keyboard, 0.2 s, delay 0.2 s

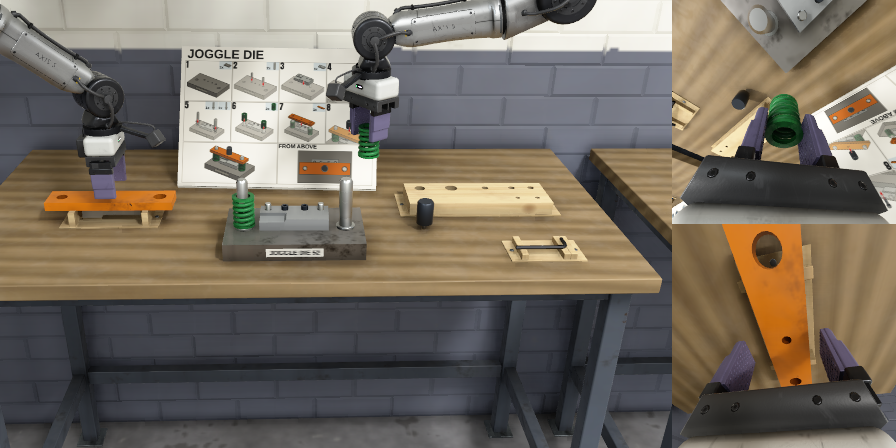R -419 563 1303, 2 100 -2, 5 -2 -100, 80. L 68 450 1303, 0 100 1, -64 -1 77, 39. Base. Camera 636, 1 44 90, 100 -2 0

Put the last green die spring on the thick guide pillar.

L> a16 r2 s33 x10
